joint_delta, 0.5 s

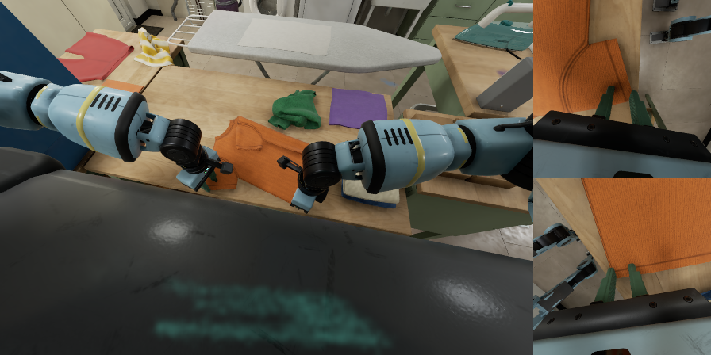R joints 110 21 -112 116 75 -70 25, 359 -55 814, 0 0 -100, 96 -28 0, 23. L joints 117 52 -124 128 71 -65 -26, 360 234 815, 0 0 -100, -96 28 0, 28. Torso joints 431. Base. Head 11 63. Camera 162 12 1321, 45 9 -89, 20 -98 0

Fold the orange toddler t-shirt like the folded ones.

R499499498499496501502494 L498499499499498501501495 B500500500 E501500
